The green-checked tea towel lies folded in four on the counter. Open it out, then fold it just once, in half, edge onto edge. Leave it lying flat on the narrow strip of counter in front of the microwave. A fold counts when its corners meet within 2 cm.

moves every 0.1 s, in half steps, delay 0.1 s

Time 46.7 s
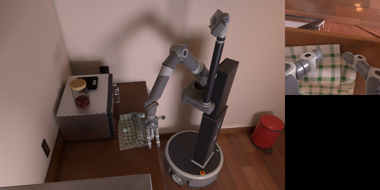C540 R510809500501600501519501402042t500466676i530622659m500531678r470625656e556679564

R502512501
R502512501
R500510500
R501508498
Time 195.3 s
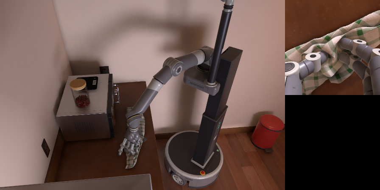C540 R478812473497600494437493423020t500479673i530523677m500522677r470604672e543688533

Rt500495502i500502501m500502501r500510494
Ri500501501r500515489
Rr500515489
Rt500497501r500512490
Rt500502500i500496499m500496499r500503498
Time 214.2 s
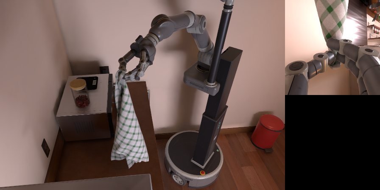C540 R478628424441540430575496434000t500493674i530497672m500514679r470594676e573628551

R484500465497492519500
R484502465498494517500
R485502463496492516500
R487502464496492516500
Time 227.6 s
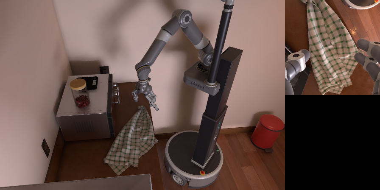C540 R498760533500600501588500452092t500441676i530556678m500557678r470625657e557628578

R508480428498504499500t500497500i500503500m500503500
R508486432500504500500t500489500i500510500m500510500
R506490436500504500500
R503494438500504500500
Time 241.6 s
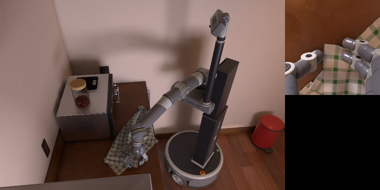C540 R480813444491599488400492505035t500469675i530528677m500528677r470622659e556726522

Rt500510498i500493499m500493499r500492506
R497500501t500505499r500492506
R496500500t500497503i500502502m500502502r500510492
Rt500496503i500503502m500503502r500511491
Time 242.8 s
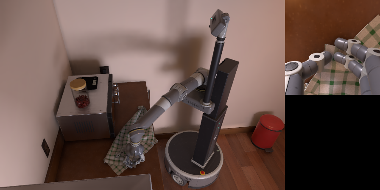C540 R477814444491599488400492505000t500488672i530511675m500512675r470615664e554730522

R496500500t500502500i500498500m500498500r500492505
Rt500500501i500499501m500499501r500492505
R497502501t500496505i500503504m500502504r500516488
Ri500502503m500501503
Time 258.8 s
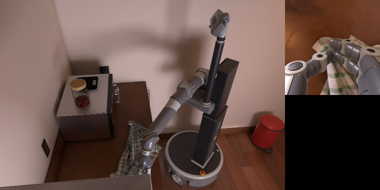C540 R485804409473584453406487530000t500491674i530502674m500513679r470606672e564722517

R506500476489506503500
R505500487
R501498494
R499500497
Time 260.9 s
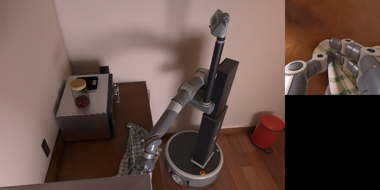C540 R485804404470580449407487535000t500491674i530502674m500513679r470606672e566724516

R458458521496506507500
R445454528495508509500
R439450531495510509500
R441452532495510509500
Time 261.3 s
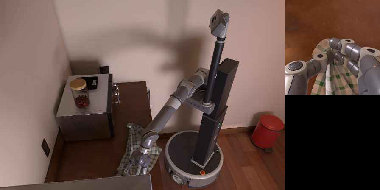C540 R476795408463577448410484541000t500491674i530502674m500513679r470606672e565719518

R441460532495508509500
R439474531495508509500
R435486534495510509500
R432490539495510509500
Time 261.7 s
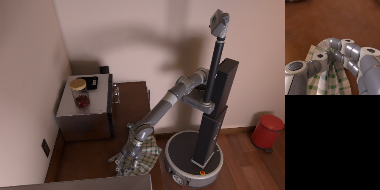C540 R462786416454572448414480547000t500491674i530502674m500513679r470606672e562716521

R428486544496510512500
R425488549496512512500
R431490547495512509500
R440492543495510509500
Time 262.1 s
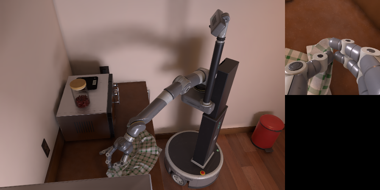C540 R446784425445567450420475555000t500491674i530502674m500513679r470606672e557717524

R449494539495508509500
R463496528496506507500
R476496517
R490498506499502502500
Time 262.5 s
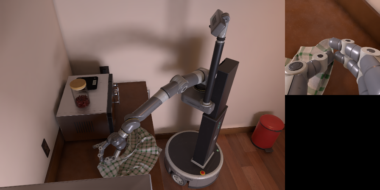C540 R434782434439562452425473560000t500491674i530502674m500513679r470606672e554717527

hold
R500500500
hold
hold
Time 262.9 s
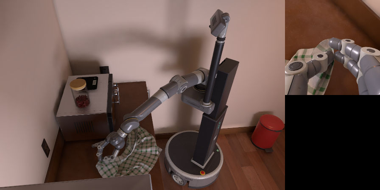C540 R433782435438562452426472561000t500491674i530502674m500513679r470606672e553718527

hold
hold
hold
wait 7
R487504507501502503500
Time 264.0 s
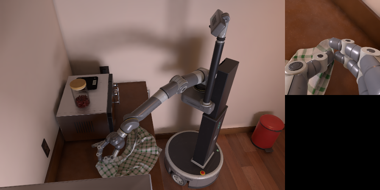C540 R433782435438562452426472561000t500491674i530502674m500513679r470606672e553718527

R472508515501504507500
R457516527497508510500
R446518535496510512500
R442522538496510512500
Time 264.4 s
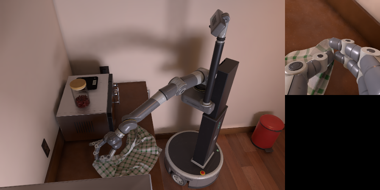C540 R426785439432558455430469564000t500491674i530502674m500513679r470606672e552721527

R445526537494510512500
R455530531494508511500
R464530526497508510500
R467534528497508510500
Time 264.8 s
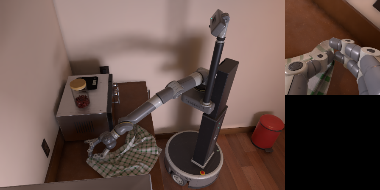C540 R414790447425551457437466570000t500491674i530502674m500513679r470606672e548730528

R469540529497506510500
R473540526497506510500
R477536522496506507500
R485526512497504505500
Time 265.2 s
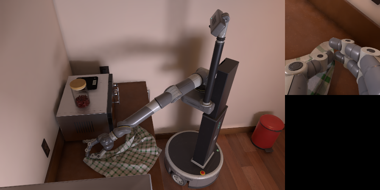C540 R408798452421546460442463573000t500491674i530502674m500513679r470606672e546739528

R490516511
R497508505499502502500
R501500503499502502500
hold
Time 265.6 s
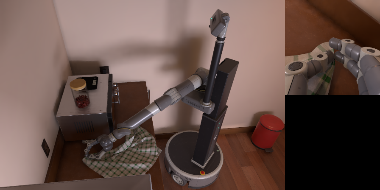C540 R406802454419543461445463575000t500491674i530502674m500513679r470606672e545744528

hold
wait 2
R500500500
hold
R499500502t500507497i500501501r500503498
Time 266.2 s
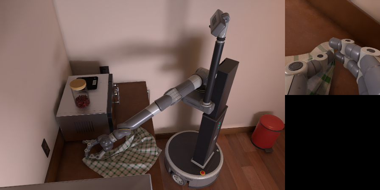C540 R406802454418543462445463575000t500491674i530502674m500513679r470606672e546744527

R498500504t500502499i500505502m500492497r500505496
R495498504t500495501i500511503m500499498r500514490
R494496508t500486502i500518503m500508499r500512491
R494496508t500490501i500510502m500504499r500512491
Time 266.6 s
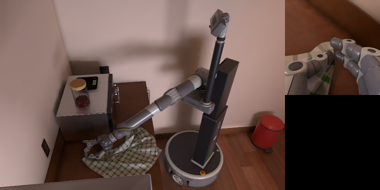C540 R405802455418543462445463575000t500491674i530506676m500513679r470608670e545744528

R494494508t500485501i500513501m500512500r500506495
R497490505t500494500i500505500m500504500r500505496
R503478504t500490500i500510500m500509500r500505496
R510462503499498497500t500495500i500505500m500504500
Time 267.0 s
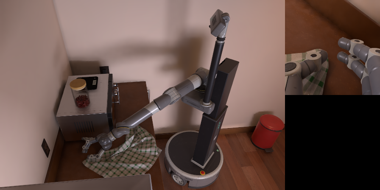C540 R404801456418543462445463575021t500477676i530521678m500521678r470617664e544743529

R516444504501498494500t500494500i500506500m500506500r500505496
R521436507500498491500t500496500m500504500r500504496
R526440502500498491500i500503500
R529448501501498489500r500504496
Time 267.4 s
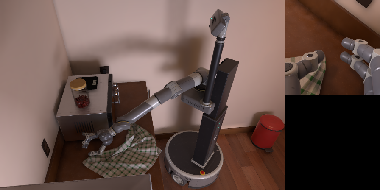C540 R407790457420546460443465574033t500471676i530527678m500527678r470622660e546729530

R539460498502498488500r500503497
R551468497501496485500
R568472495502496483500
R580470494503496481500r500503497
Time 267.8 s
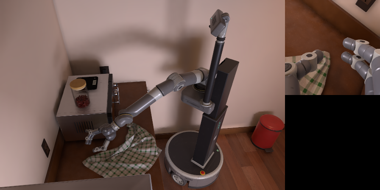C540 R414782457424552460439469573036t500469676i530529678m500528678r470621661e550715532

R591472493502496479500
R593474494503496477500r500503497
R592478491503494477500r500503497
R584480489502496479500r500503497
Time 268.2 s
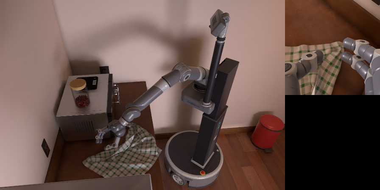C540 R435776455435563458432478570036t500469676i530529678m500528678r470619662e559698535

R575484489501496480500r500503497
R565488491502496483500r500503497
R544492493502498488500
R525496495r500505496
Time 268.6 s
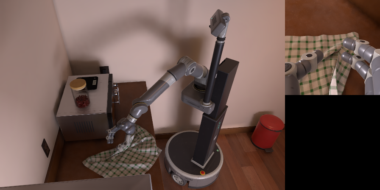C540 R453772453446572456428487568036t500469676i530529678m500528678r470616664e566689538

R511500497
R503500499501500498500
Rr500505496
Rr500504496
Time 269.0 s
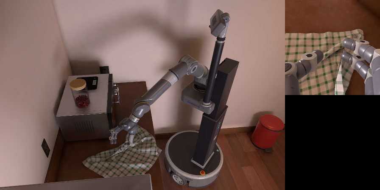C540 R456772452448573456427489568036t500469676i530529678m500528678r470620661e567687538

hold
Rr500504496
Rt500495502i500508503m500505502
Rt500478506i500530506m500522505
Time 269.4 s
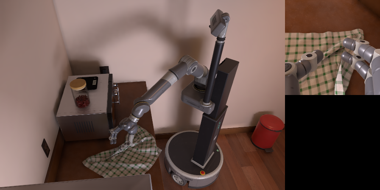C540 R456772452448574456427489568036t500469676i530529678m500528678r470621660e567688538

Rt500460505i500568496m500544504
Rt500447500i500579482m500548500
Rt500454495i500564475m500542495r500505496
Rt500471494
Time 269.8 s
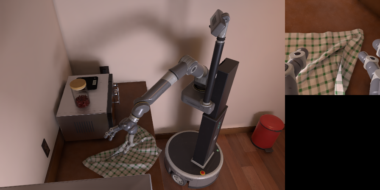C540 R456772452448574456427489568107t500436682i530588679m500566683r470621660e567688538

Rt500486495i500516488r500503497
hold
Rt500499499m500499500
R503500504500498500500m500498501r500499501
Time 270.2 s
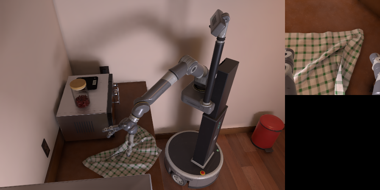C540 R456772452448574456427489568152t500408677i530624658m500590678r470625657e567688538

R504500505503496499500t500504502i500497503m500492503r500496503
R508500506507494499500t500504500i500500499m500496500r500500501
R514504507510492498500t500505499m500496499
R518506509513488497500t500509499i500501499m500493498
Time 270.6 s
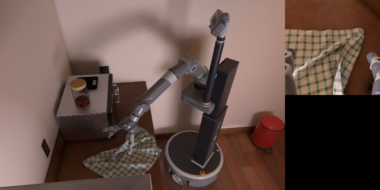C540 R457772453450575457425487565150t500411677i530624658m500584680r470622659e567687539

R520508513517486498500t500509499m500491499
R525508513520482497500t500509499m500490499
R528510512521480498500t500508499m500496499
R528508515522478496500t500507500m500491500
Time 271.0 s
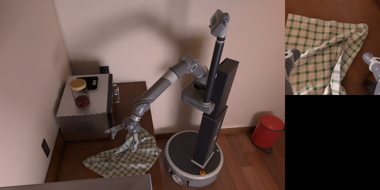C540 R462774455456582462417480553128t500422676i530623659m500573678r470624657e567686539

R530508516523478494500t500506500m500494500
R532510517522476496500t500507500m500489500
R532512517521474495500t500508500m500494500
R531510518522474493500t500508499m500489500
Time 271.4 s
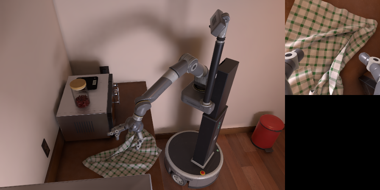C540 R470777458465588469409475533111t500430676i530623659m500564678r470624657e567686540

R528510516522474493500t500507499m500493500
R527512514519476494500t500507500m500489500
R524514515516476495500t500507500m500495500
R521516515514476494500t500508500m500495500
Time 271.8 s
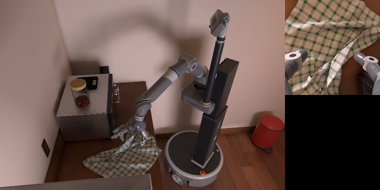C540 R476780461474594477404476511093t500438676i530623659m500554678r470624657e566686540

R520516513514476494500t500509500m500495500
R520518513516474495500t500509500m500495500
R523522512514470494500t500508500m500495500
R521526511514470494500t500504500m500495500
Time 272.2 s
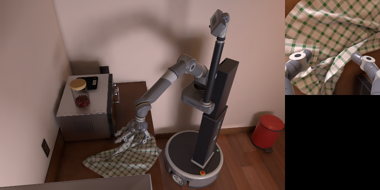C540 R480783464481597482403479492081t500446676i530623659m500550678r470624657e565687540

R521528511514468494500t500504500m500495500
R521528511513468493500t500505500m500495500
R520528513513468493500m500495500
R520526513511468492500t500505500m500495500
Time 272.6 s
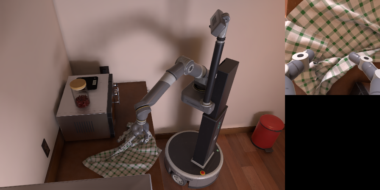C540 R486791466490599489408487463068t500452676i530623659m500544678r470624657e562690540

R519526512511470492500t500505500m500495500
R517524511511472492500t500505500m500495500
R514524512508476493500t500505500m500495500
R512520511505478494500t500505500m500495500
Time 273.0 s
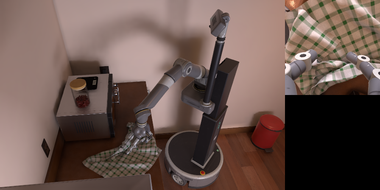C540 R491797469497600496419495442058t500457676i530623659m500538678r470624657e559693539

R510516507505482496500t500505500m500495500
R507512504505488496500t500505500m500496500
R505508503504492497500t500505500m500497500
R501502503501496498500t500502500
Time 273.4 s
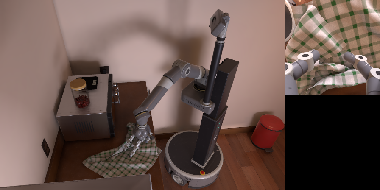C540 R493800470501600499426500432047t500462676i530623659m500533678r470624657e558695539

R502498501500498500500t500505499i500500499m500492498r500498502
Rt500501500i500502498m500499500r500501500
Rt500502500i500503497m500501500
hold
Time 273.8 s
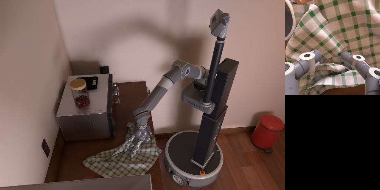C540 R493800470501600500427501431039t500465676i530621661m500528677r470624658e557695539

R499506502
R502516501
R502530501i500504496r500502498
R500542500
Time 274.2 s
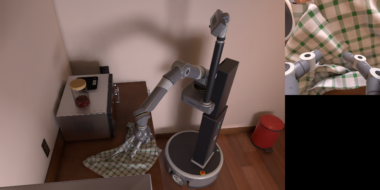C540 R493802470501600500427501431042t500466676i530622660m500531678r470623658e557696539

R500540500
R500530500
R500516500i500505496
R500506500
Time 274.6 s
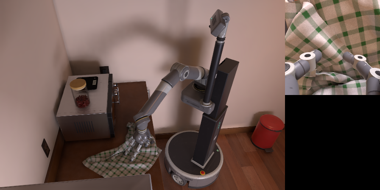C540 R493810470501600500427501431042t500466676i530622660m500531678r470623659e555699537

Ri500503497
hold
hold
R502504501
R502508501
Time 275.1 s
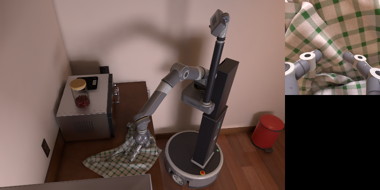C540 R493811470501600500427501431042t500466676i530625656m500531678r470623659e555700537

R501508498
R501506498
hold
R502502501
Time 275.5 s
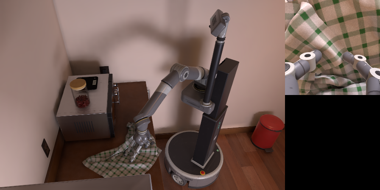C540 R493812470501600500427501431042t500466676i530625656m500531678r470623659e555701537

R502502501
R502504501
R500504500
R500504500
